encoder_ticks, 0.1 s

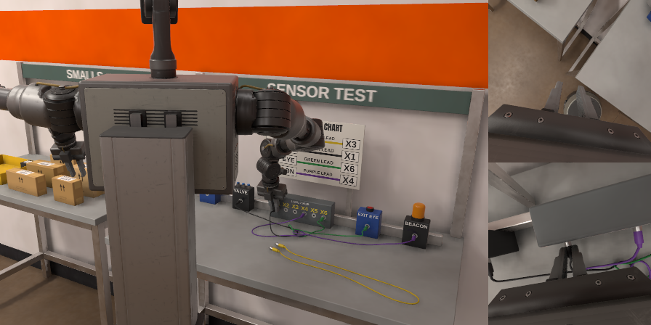R joints 69 24 -98 61 -55 -26 147, 655 -284 53, 32 -14 -94, -41 -91 -1, 11. L joints 106 75 -116 131 -64 -17 -39, 426 419 261, 34 -6 -94, -1 -100 6, 28. Torso joints 920. Base. Camera -1036 -270 760, 95 6 -29, 7 -100 1
2829,2322,938,2738,1425,1750,3716,11,3253,2906,728,3536,1316,1849,1608,28,920,0,0,2048

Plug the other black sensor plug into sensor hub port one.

2828,2322,938,2740,1424,1751,3717,26,3253,2906,728,3536,1316,1849,1607,28,920,0,0,2048
